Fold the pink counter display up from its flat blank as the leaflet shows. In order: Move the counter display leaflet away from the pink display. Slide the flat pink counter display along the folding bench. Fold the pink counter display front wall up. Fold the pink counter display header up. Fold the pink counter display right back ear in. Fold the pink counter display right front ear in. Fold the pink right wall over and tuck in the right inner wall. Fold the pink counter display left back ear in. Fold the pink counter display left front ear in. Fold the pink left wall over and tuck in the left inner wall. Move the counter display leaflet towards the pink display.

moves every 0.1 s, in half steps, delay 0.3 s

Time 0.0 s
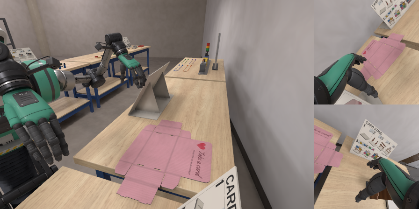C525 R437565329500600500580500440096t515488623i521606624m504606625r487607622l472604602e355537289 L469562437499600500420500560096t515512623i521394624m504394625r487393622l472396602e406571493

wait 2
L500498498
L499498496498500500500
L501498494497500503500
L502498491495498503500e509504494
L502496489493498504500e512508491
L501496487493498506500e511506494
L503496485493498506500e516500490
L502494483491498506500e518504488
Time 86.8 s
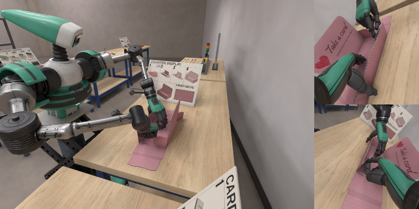C525 R485618397489599504534500594000t533578595i529610621m505540564r490537559l478537555e407567345 L496622445500600502451499587096t516508623i521394624m504394625r487393622l472397603e464542542

R486492437496502489500
R484496436498504490500i500501500
R484500428500508492500e452492476
R484508416503518495500
R483512403505528497500
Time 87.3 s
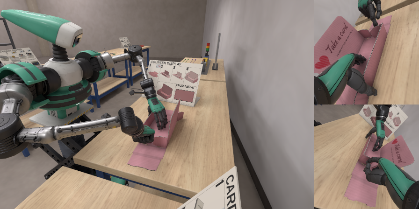C525 R482615381498600501538500593000t533578595i529609621m505540564r490537559l478537555e396566338 L496622445500600502451499587096t515508623i521394624m504394625r487393622l472397603e464542542

R484516399505530497500
R486514405503528497500
R488512425504522499500
R493510448504516499500
R498504474 Lt501500500
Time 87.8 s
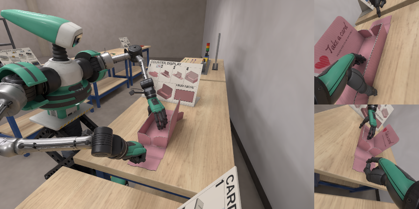C525 R477617358503600504555495583000t533578595i529610621m505540564r490537559l478537555e384565333 L496622445500600502451499587096t515508623i521394624m504394625r487393622l472397603e464542542

hold
hold
hold
Lt499500500
hold
hold
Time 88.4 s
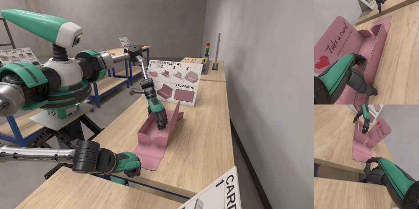C525 R475618349505600506563493577000t533578595i529610621m505540564r490537559l478537555e378566332 L496622445500600502451499587096t516508623i521394624m504394625r487393622l472397603e464542542

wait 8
R504520499 Lt499500500
R502536500e506504501
R502534500
R504524499
R502520502
R502518502
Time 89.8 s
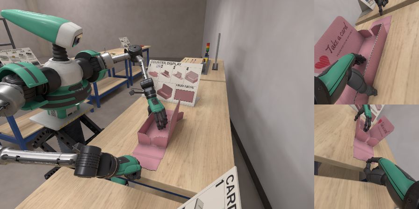C525 R475623349504600505563493577000t533578595i529610621m505540564r490537559l478537555e379566332 L496622445500600502451499587096t515508623i521394624m504394625r487393622l472397603e464542542

R504512499
hold
Ri500499501
Ri499498501
hold
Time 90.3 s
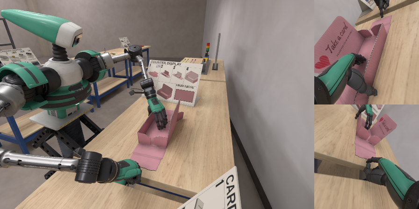C525 R475626349505600506563492577000t533578595i529611621m505540564r490537559l478537555e379567333 L496622445500600502451499587096t515508623i521394624m504393625r487393622l472397603e464542542

R502508500
R503506505
R507504513
R509502521i500498501
R509500523
R506500517 Lt500499500
R504504509498498502500i502502499
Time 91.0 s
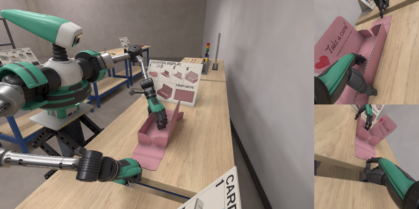C525 R475626352505600506563492577000t533578595i528610621m505540564r490537559l478537555e379568333 L496622445500600502451499587096t515508623i521394624m504394625r487393622l472397603e464542542

R503506505i503503499
Ri504504499
Ri504505498
Ri504506498 Lm501509503
hold
R500500502500498500500i505508497
R500496502505498497500i505508497
R503492505516498488500i505509497
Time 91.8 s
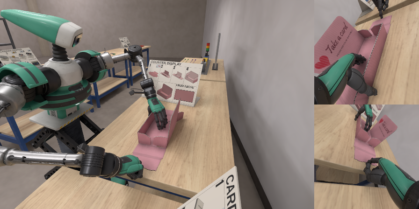C525 R476625353505600506563492577000t533578595i527604623m505540564r490537559l478537555e379567333 L496622445501600502451499587096t515507623i521394624m504394625r487393622l472397603e464542542

R504488509523498483500i504510496
R506482517519496486500 Lm500509503
R509478525514492491500 Lt501500500
R513476534505482497500i504513495
R517476539498476502500
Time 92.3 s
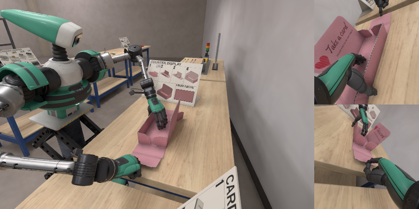C525 R476623353514597518562477575000t533578595i528604623m505540564r490537559l478537555e376569332 L496622445501600502450499587096t515507623i521394624m504394625r487393622l472397603e463542542

R517478541495474505500i505514494
R514486538493474506500i505513494e545492509
R511490520i501502499 Lt499500500m501507503
Ri497494503 Lm501507502
R502502498498498500500i497491504
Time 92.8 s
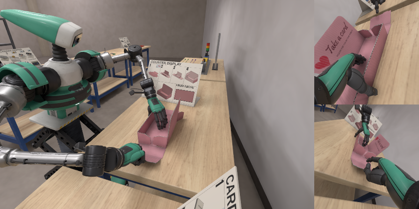C525 R479615362511597523546475585000t533578595i532618618m505540564r490537559l478537555e384569334 L496622446501600502450499587096t517508623i521394624m504395626r487393622l472397603e463542542

R503502497i497493503
hold
hold
Lt499499500m501506502
Lm501506503
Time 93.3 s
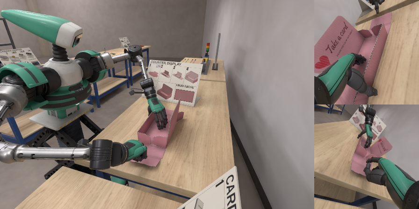C525 R479614363511597521544476587000t533578595i529610621m505540564r490537559l478537555e385568334 L496622446500600502450499587096t516508623i521394624m504394625r487393622l472397603e463542542

Lt499500500
Lt499500500
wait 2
R495508477498512502500
R486512456495522505500
R480514445493526506500
R480514447491526506500
R488512464486518511500 Lm501505502
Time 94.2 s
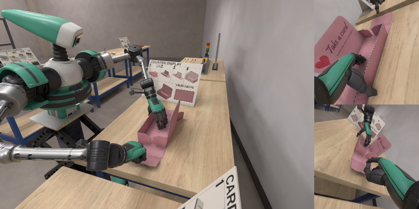C525 R478615358511598518551478583000t533578595i528610621m505540564r490537559l478537555e381567333 L496622446501600502450499587096t515508623i521394624m504394625r487393622l472397603e463542542

R498510482483508514500
R503506495488502511500 Lm501505502
R504504499
hold
hold
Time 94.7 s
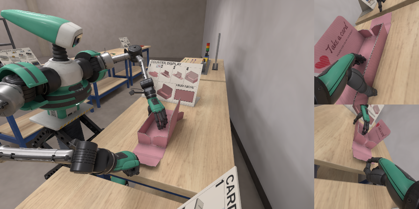C525 R474618350505600507563492577000t533578595i528610621m505540564r490537559l478537555e377565332 L496622446500600502450499587096t515508623i521394624m504394625r487393622l472397603e463542542

hold
hold
Lt500499500
hold
hold
Lm501504502
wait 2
R502518498
R500534498 Lt501500500
R500534500
R502526500
R504522499
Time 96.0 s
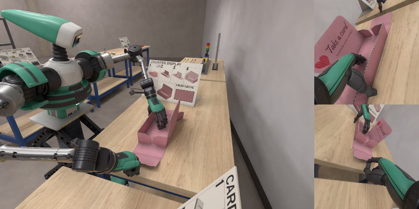C525 R474619350504600506563493577000t533578595i528610621m505540564r490537559l478537555e378566332 L496622446500600502450498587096t515508623i521394624m504394625r487393622l472397603e464542542

R504520499
Lt499500500
Lm500504503
hold
hold
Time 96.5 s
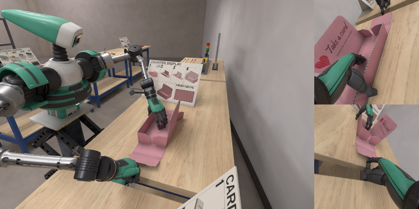C525 R474626350504600506563493577000t533578595i529610621m505540564r490537559l478537555e378568332 L496622446500600502450498587096t516508623i521394624m504394625r487393622l472397603e464542542

Ri501499501
hold
R505506505
R507504513 Lt499500500m501504502
R508504517
R510504516e508492500
R509504514
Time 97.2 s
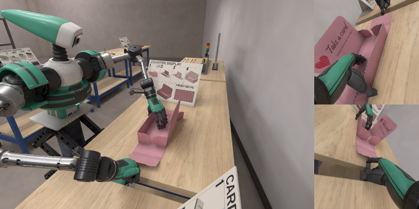C525 R474626350505600506563492577000t533578595i529610622m505540564r490537559l478537555e378568332 L496622446501600502450499587096t516508623i521394624m504394625r487393622l472397603e463542542

R509504512i500500499
R506504509 L497528505
R505504505498500500500i500501499
hold
Ri501503499
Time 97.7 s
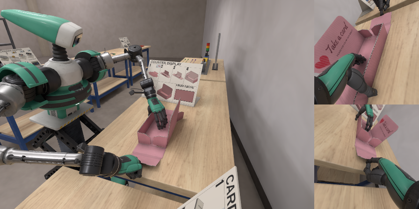C525 R475626354504600506563492577000t533578595i529608622m505540564r490537559l478537555e379567332 L496622446501600502450499587096t516508623i521394624m504394625r487393622l472397603e463542542

hold
Lm502504502
R505500503502500500500
R505496503505500497500i500504499 Lm502503502
R503492505512500491500
R504488507521500483500i500504499
R506484511519498484500i501504499
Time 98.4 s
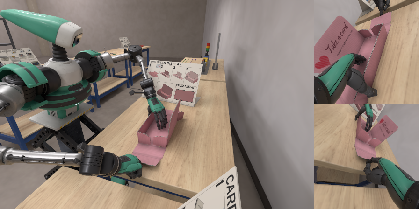C525 R475625354506600507563491577000t533578595i529607622m505540564r490537559l478537555e378567332 L496622446501600502450499587096t515508623i521394624m504394625r487393622l472397603e463542542

R509482514514494489500
R512478520507488496500i501502499
R515474523500480502500i501500499
R516474525495476503500
R516476525495476503500i501501499
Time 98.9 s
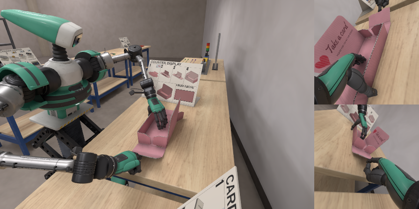C525 R476621357517596521560473576000t533578595i529612621m505540564r490537559l478537555e375569332 L496622446501600502450499587096t515508623i521394624m504393625r487393622l472397603e463542542

R512486518497484503500
R506496507i501501500
hold
hold
hold
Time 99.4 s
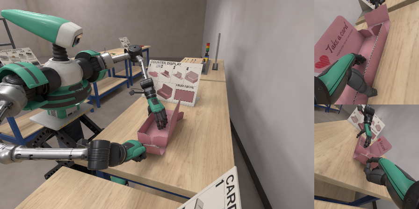C525 R479615363511597522545476586000t533578595i529611621m505540564r490537559l478537555e384569334 L496622446500600502450499587096t515508623i521394624m504394625r487393622l472397603e463542542

hold
Ri500501499 Lm501504503
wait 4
Lm500503502
Ri500500501
Rt500493508i499499501m500499504
Rt497473523i496498502m500500523r500496511l501498504
Rt490439531i494497502m500526552r499507542l501497525 Lm501503502
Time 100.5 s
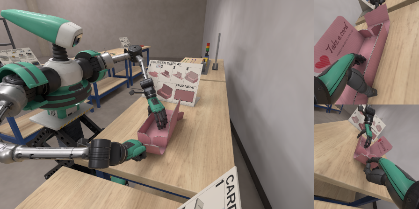C525 R479615364511597521545476586000t533578595i529610621m505540564r490537559l478537555e384568334 L496622446501600502450499587096t515508623i521394624m504394626r487393622l472397603e463542542

Rt487428522i495496502m499559555r495547562l498520549
Rt486439508i497499501m499558536r498565550l493559545
Rt490462497i498501500m499538510r498562520l493568522
Rt495482496i498502499m500520500l497544501
Rm500514499r500514498l499519493
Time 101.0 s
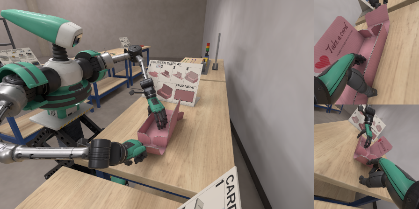C525 R479615364511597521545476586041t525526626i523605624m505561615r489543602l479534582e384568334 L496622446501600502450499587096t515508623i521394624m504394625r487393622l472397603e463542542

Rm500512499 Lt500499500
Rt499501500i500501500m499505499r500501500l500502499
R510498506500496500500t500510501i500497500m499494500r500493500l500495502
R514490517500494500500m500487500r500488500
R518486525502492500500t500508501i500491500r500489499l500498501 Lm501503501
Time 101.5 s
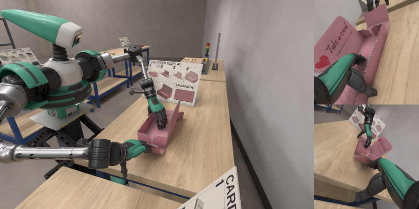C525 R479615364511597521545476586096t515488623i521602625m504607625r487607622l473601604e384568334 L496622446501600502450499587096t516508623i521394624m504394625r487393622l472397603e463542542

R518484527502492500500t500506500i500495500m500496500r500496500l500497502
R518486525502492502500t499506500i500496500m500495500r500496500l500495502
R516486525500490502500t500505500i500496500m500495500r500495500
R515486523500490500500t500505500i500496500r500496500l500498501
R515486521500490500500t500504500i500496500m500497500r500495500l500497501e522490507 Lm502503503
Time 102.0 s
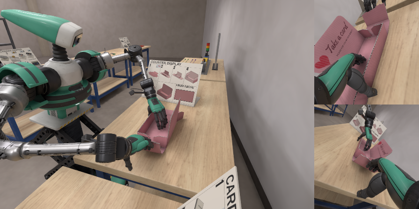C525 R481612368511597523540475588080t515499624i521594625m504594626r487595622l472597606e388569335 L496622446500600502450499587096t516508623i521394624m504393625r487393622l472397603e463542542

R516486525t500505500i500496500m500496500r500495500l500495501
R515482532500496500500t500504500i500496500l500494501
R516482537t500505500i500496500m500497500r500495500l500495500 Lm501504503
R517484541t500504500i501496500m500498500r500495500
R518488545t500503500i501495500l500498500
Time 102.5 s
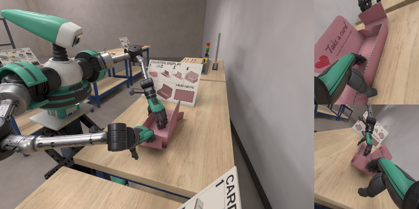C525 R485607375509597525533474591065t515507624i521589625m504585626r487588622l472589609e394567337 L496622446500600502450498587096t516508623i521394624m504393625r487393622l472397603e463542542

R519492549t500502500i500495500m500499500r500497500l500499500
R518498547t500503500i500499500m500499500
R518502547t500509500i500497500m500498500e525496511
R518510545t500501500i500499500m500501500
R518516543m500501500
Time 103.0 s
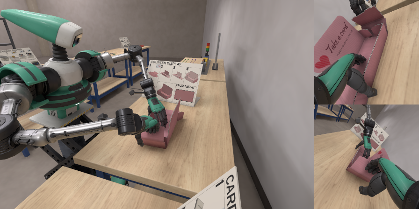C525 R489602388509597525532474591053t515512624i521581625m504580625r487581622l472583609e400567340 L496622446501600502450499587096t516508623i521394624m504393625r487393622l472397603e463542542

R516528537m500501500
R515534533498500502500i500502500m500499500r500499500l500499500
R514542528491500504500t500499500i500504500m500501500r500500499l500499500
R511548522483500506500t500501500i500501500m500500501r500499500
R509546514477498507500t500503500i500498500m500500501r500498500l500498500
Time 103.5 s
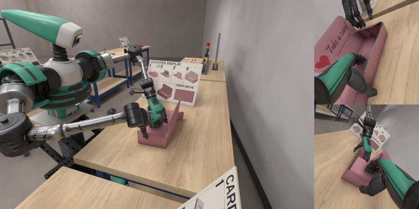C525 R492606399509597524532474591049t515514624i521577625m504580625r487581622l472583609e405568344 L496622446501600502450499587096t516508623i521394624m504394625r487393622l472397603e463542542

R507540505472498510500t500508499i500495500m500497500r500493500l500493500e530480518
R506532499472496510500e529478518
R505526495479496507500t500506500i500496500m500497500r500494500l500495500e519486514
R503520495487496505500t500504500i500496500m500497500r500496500l500497500
R503514493489496504500t500503500i500496500m500497500r500499500l500497500 Lm501504502
